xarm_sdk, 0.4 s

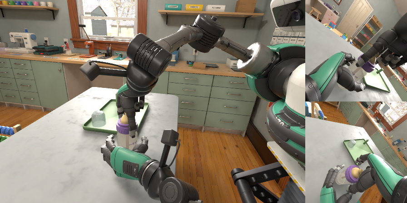R 542 32 939, 0 0 -100, 53 -85 0, 81, tips 16 -1 124, 23 94 126, 7 94 125, -10 40 63, -21 39 59. L 542 32 884, 23 -95 -18, -97 -24 -1, 76, tips 15 -1 124, 21 -92 125, 4 -92 125, -13 -92 121, -27 -98 105. Base. Camera 423 410 1174, 13 -91 -39, -99 -16 5
right.set_servo_cartesian([542.1, 31.7, 939.4, 179.8, 0.1, 31.9])
right.set_gripper_position(713)
right.move_thumb(15.5, -1.4, 124.2)
right.move_index(23.2, 94.1, 125.7)
right.move_middle(6.6, 94.2, 125.2)
right.move_ring(-10.2, 40.5, 63.4)
right.move_little(-21.3, 38.7, 58.7)
left.set_servo_cartesian([542.5, 32.2, 883.6, -176.1, -79.3, -80.2])
left.set_gripper_position(676)
left.move_thumb(14.9, -0.7, 124.0)
left.move_index(20.6, -92.1, 125.1)
left.move_middle(4.4, -91.9, 125.3)
left.move_ring(-12.7, -92.5, 121.2)
left.move_little(-27.4, -98.3, 105.5)
base.move(0.0, 0.0, 0.0)

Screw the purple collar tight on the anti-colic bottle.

right.set_servo_cartesian([543.2, 32.8, 938.6, 179.8, -0.1, 31.7])
right.set_gripper_position(715)
right.move_thumb(15.2, -2.0, 124.2)
right.move_index(23.2, 94.3, 125.6)
right.move_middle(6.7, 94.3, 125.3)
right.move_ring(-10.2, 40.5, 65.4)
right.move_little(-20.9, 38.7, 59.0)
left.set_servo_cartesian([543.3, 32.7, 882.7, -176.6, -79.4, -79.7])
left.set_gripper_position(681)
left.move_thumb(14.7, -0.1, 124.0)
left.move_index(20.4, -92.8, 124.9)
left.move_middle(4.5, -92.1, 125.3)
left.move_ring(-12.7, -93.0, 121.2)
left.move_little(-27.5, -94.9, 106.9)
base.move(0.0, 0.2, 0.0)
